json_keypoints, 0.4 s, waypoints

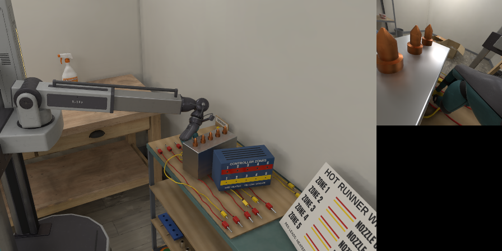R 758 -111 917, 17 -30 -94, -87 -49 0, 0, tips 14 38 121, 16 59 122, 7 33 70, -8 29 65, -16 31 56. Base. Camera 514 -1585 1884, 13 87 -48, 99 -14 1
{"arm": {"points": [737.0, -75.3, 1029.3, 766.2, -106.2, 916.7, 748.8, -116.0, 916.6], "thumb": [14.2, 38.1, 120.9], "index": [16.2, 58.9, 121.6], "middle": [6.7, 32.7, 69.9], "ring": [-8.2, 28.5, 64.6], "little": [-16.5, 31.4, 56.0]}, "base": [0.0, 0.0, 0.000]}

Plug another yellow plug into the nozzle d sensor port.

{"arm": {"points": [740.4, -81.8, 1028.7, 770.0, -113.1, 916.3, 752.6, -122.9, 916.2], "thumb": [22.8, 76.1, 96.4], "index": [26.2, 15.9, 95.6], "middle": [6.7, 32.9, 69.5], "ring": [-8.4, 28.6, 62.9], "little": [-15.8, 31.5, 56.7]}}
